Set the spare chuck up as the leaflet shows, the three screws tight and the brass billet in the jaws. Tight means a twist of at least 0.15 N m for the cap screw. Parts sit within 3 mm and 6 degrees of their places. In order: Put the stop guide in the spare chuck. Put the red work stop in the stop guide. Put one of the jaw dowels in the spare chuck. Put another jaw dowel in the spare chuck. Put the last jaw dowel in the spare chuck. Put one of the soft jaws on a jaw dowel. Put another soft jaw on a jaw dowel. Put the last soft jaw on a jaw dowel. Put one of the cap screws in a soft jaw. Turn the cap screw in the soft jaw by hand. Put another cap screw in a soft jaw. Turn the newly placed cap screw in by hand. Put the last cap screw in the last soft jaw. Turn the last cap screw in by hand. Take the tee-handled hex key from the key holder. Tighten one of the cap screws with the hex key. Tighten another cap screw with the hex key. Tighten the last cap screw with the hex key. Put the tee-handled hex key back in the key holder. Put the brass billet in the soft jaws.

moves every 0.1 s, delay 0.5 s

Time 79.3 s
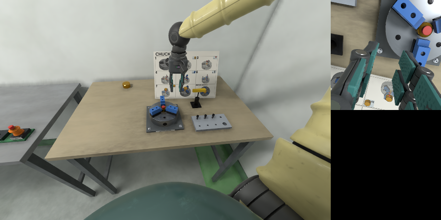C544 R515586385500600500400500501032e599474319 E479544

B500500466
R498500500 B500500482
R498500500
R497500500
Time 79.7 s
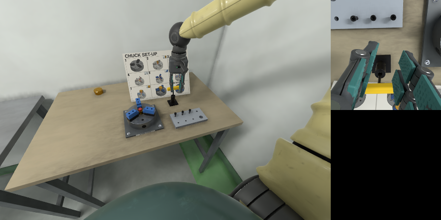C544 R515586385500600500400500501032e599475319 E479544

hold
hold
R499500499500499500494
R493502495500495500500
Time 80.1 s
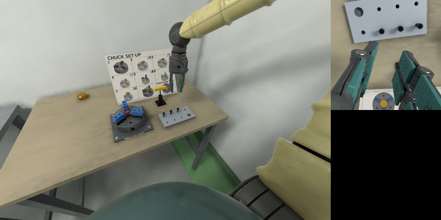C544 R515587385500600500400500501032e599475319 E479544

R486504489500489500500
R481505485500479500500
R479506484500470500500e503511515
R479507484500466500500e505515518
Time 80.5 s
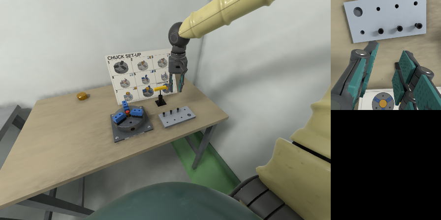C544 R514587385500600500400500501031e599474319 E479544

R480509484500466500500e503514518
R481512484500466500500
R483516486499465501500
R486521489499465501500e501519523
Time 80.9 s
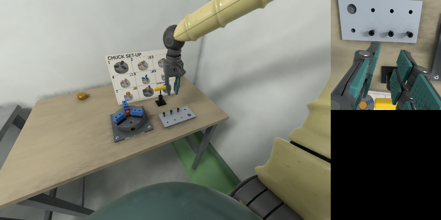C544 R507589379500600500404501471026e598477323 E479544

R490524492500466501500e501521524
R493526494500466500500e501522523
R495526495500468500500e501522521
R497523498500476501500
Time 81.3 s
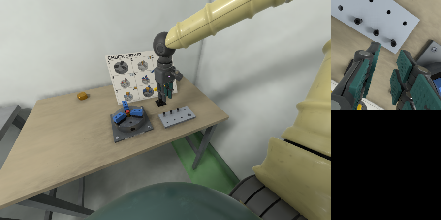C544 R499594373500600500432501427026e598483331 E479544

R499519499500486501500
R499512499
R499506499500499500500
hold
